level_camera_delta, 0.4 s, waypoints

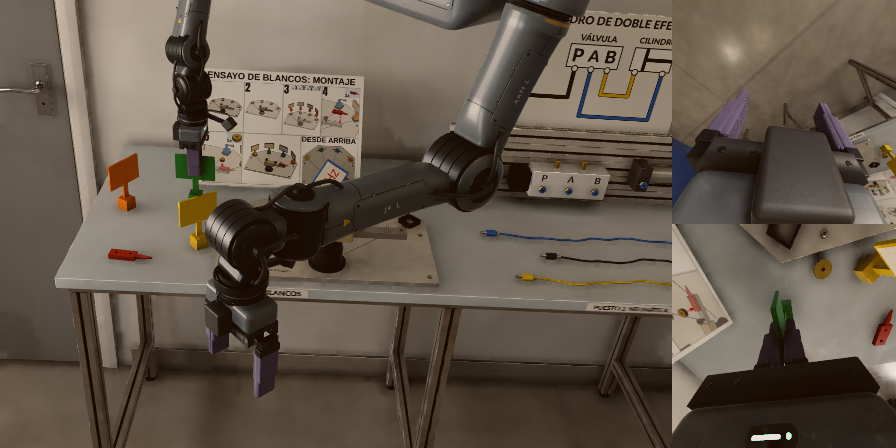R -276 811 1519, 0 100 0, -4 0 -100, 9. L -80 683 730, 0 100 0, -67 0 74, 94. Base. Camera 925, 4 53 85, 100 -7 0

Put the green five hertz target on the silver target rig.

R501455499500501500495 L500500500 B500500500
